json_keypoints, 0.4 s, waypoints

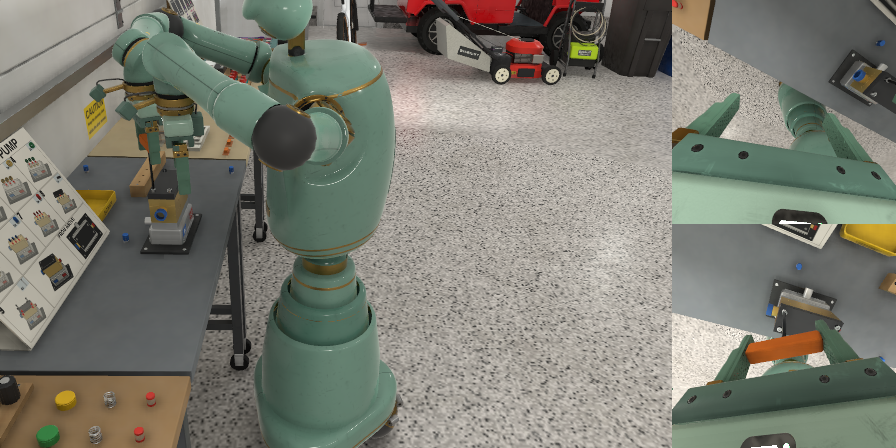R 417 67 1089, 0 0 -100, 30 -95 0, 79. L 350 271 1122, 0 0 -100, 5 -100 0, 110. Base. Camera 331 1276 1567, -24 -84 -49, -97 25 4
{"right": {"points": [417.0, 67.2, 1209.2, 402.5, 114.4, 1089.0, 432.1, 19.6, 1089.3]}, "left": {"points": [349.7, 271.6, 1241.9, 353.4, 206.4, 1122.1, 346.4, 336.2, 1121.8]}, "base": [0.0, 0.0, 0.000]}

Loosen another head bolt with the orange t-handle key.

{"right": {"points": [416.8, 67.2, 1203.9, 403.9, 109.7, 1083.8, 430.4, 24.3, 1084.0]}, "left": {"points": [349.8, 271.4, 1241.9, 353.5, 206.2, 1122.1, 346.5, 336.0, 1121.8]}, "base": [-0.1, -0.1, 0.000]}
